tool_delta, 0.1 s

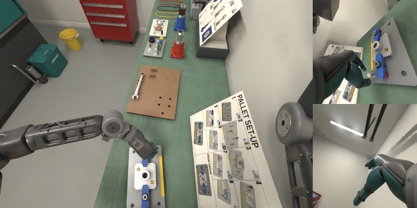R 199 -95 359, -13 37 92, 5 -92 38, 96, tips 15 -12 123, 21 106 124, 4 106 125, -13 107 122. L -23 610 125, 41 88 23, -56 4 83, 16, tips 15 -25 124, 16 -69 125, 6 -44 74, -10 -40 66. Base. Head 6 60. Camera 1597, 0 87 50, 100 0 0

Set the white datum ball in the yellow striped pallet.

R500500500i500500500r500500500 L505534465497506494501t500500500i500500500m500500499r500500500 B500500500
